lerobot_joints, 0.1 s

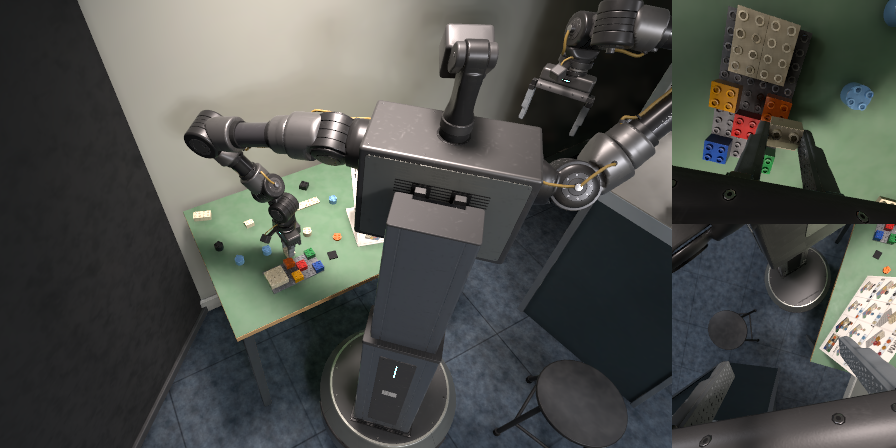R joints 144 42 -88 136 -72 66 -143, 265 -216 1377, -21 6 -98, 30 95 0, 110. L joints 29 78 -109 123 -14 -43 63, 123 432 813, 0 0 -100, 66 75 0, 30. Torso joints 880. Base. Camera -725 38 2022, 63 17 -76, 27 -96 1
{"right_j1.pos": 143.9, "right_j2.pos": 41.8, "right_j3.pos": -88.1, "right_j4.pos": 136.3, "right_j5.pos": -71.9, "right_j6.pos": 65.9, "right_j7.pos": -143.3, "right_grip.pos": 100, "left_j1.pos": 28.8, "left_j2.pos": 77.6, "left_j3.pos": -109.2, "left_j4.pos": 122.9, "left_j5.pos": -14.1, "left_j6.pos": -43.1, "left_j7.pos": 62.8, "left_grip.pos": 28, "t1.pos": 879.9, "forward.pos": 0.0, "left.pos": 0.0, "turn_left.pos": 0.0}

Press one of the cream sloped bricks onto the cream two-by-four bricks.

{"right_j1.pos": 143.9, "right_j2.pos": 41.8, "right_j3.pos": -88.1, "right_j4.pos": 136.3, "right_j5.pos": -71.9, "right_j6.pos": 65.9, "right_j7.pos": -143.3, "right_grip.pos": 100, "left_j1.pos": 19.7, "left_j2.pos": 78.9, "left_j3.pos": -112.2, "left_j4.pos": 122.8, "left_j5.pos": 2.9, "left_j6.pos": -43.2, "left_j7.pos": 49.1, "left_grip.pos": 0, "t1.pos": 879.8, "forward.pos": 0.1, "left.pos": 0.0, "turn_left.pos": 0.0}
